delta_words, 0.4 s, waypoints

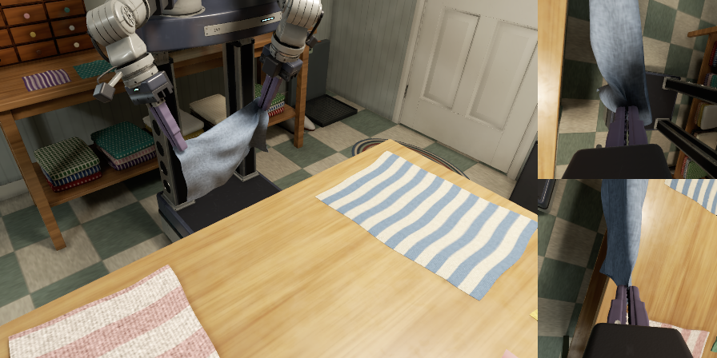R -172 418 675, 38 92 -11, 72 -37 -59, 2. L -7 421 861, -29 93 21, -74 -36 56, 2. Camera 1417, 0 60 80, 100 -1 0

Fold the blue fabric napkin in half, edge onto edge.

R left 6 up 21 near 2 tipnear 7 tipright 9 close 2 L left 3 up 25 near 2 tipnear 2 ccw 3 tipleft 15 open 3
